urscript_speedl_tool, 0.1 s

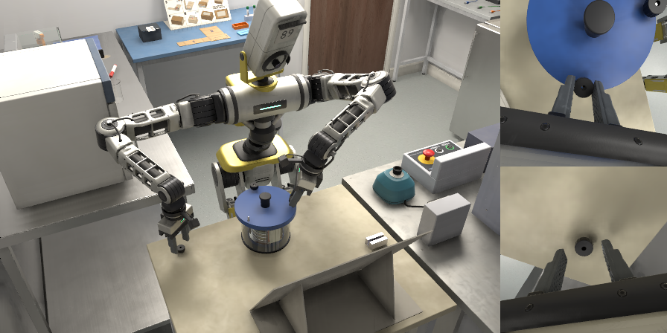R -244 1025 1001, 0 100 0, -48 0 -88, 50. L 103 899 1050, -34 94 5, 14 0 99, 25. Base. Camera 1061, -2 59 80, 100 3 0

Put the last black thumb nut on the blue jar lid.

speedl(in_tool([-0.006, -0.004, 0.045, 0.00, 0.00, 0.00]), a=5) # right
rq_move(140) # right
speedl(in_tool([-0.014, -0.002, 0.035, 0.00, 0.00, 0.00]), a=5) # left
rq_move(209) # left
set_base([0.000, 0.000, 0.00])
